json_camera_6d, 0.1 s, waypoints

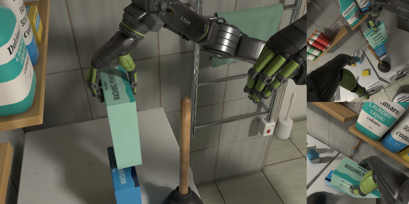R -86 -20 706, 9 87 48, -97 19 -16, 55, tips 14 8 124, 20 78 125, 4 79 126, -12 79 122, -27 79 109. L 225 -33 547, 5 78 62, 97 -18 15, 96, tips 15 12 123, 21 -106 124, 4 -106 125, -13 -107 122, -28 -104 102. Camera 820, -5 -78 -62
{"right": {"position": [-0.086, -0.020, 0.706], "rotation": [0.232, 0.453, -0.861, -0.969, 0.187, -0.163], "gripper": 0.055, "thumb": [0.014, 0.008, 0.124], "index": [0.020, 0.078, 0.125], "middle": [0.004, 0.079, 0.126], "ring": [-0.012, 0.079, 0.122], "little": [-0.027, 0.079, 0.109]}, "left": {"position": [0.225, -0.033, 0.547], "rotation": [-0.232, -0.597, 0.768, 0.972, -0.181, 0.153], "gripper": 0.096, "thumb": [0.015, 0.012, 0.123], "index": [0.021, -0.106, 0.124], "middle": [0.004, -0.106, 0.125], "ring": [-0.013, -0.107, 0.122], "little": [-0.028, -0.104, 0.102]}}

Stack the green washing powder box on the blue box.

{"right": {"position": [-0.090, 0.020, 0.675], "rotation": [0.203, 0.460, -0.865, -0.976, 0.171, -0.138], "gripper": 0.041, "thumb": [0.014, 0.046, 0.116], "index": [0.020, 0.058, 0.121], "middle": [0.004, 0.068, 0.122], "ring": [-0.012, 0.074, 0.121], "little": [-0.027, 0.078, 0.109]}, "left": {"position": [0.227, -0.032, 0.545], "rotation": [-0.232, -0.598, 0.767, 0.972, -0.180, 0.154], "gripper": 0.096, "thumb": [0.015, 0.012, 0.123], "index": [0.021, -0.106, 0.124], "middle": [0.004, -0.106, 0.125], "ring": [-0.013, -0.107, 0.122], "little": [-0.028, -0.104, 0.102]}}
